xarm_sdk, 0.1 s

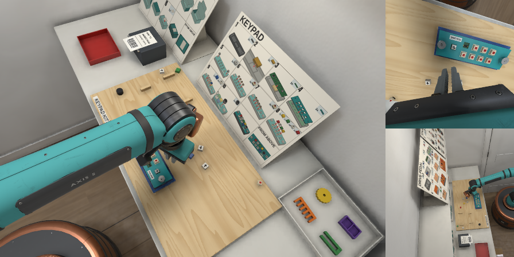R 670 54 90, 0 0 -100, -43 91 0, 9. Camera 549 -165 721, 31 37 -87, 84 -54 7
arm.set_servo_cartesian([670.5, 54.0, 89.8, 179.8, 0.2, -154.8])
arm.set_gripper_position(73)

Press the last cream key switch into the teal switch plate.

arm.set_servo_cartesian([724.3, 3.2, 91.1, 180.2, 0.0, -125.5])
arm.set_gripper_position(75)
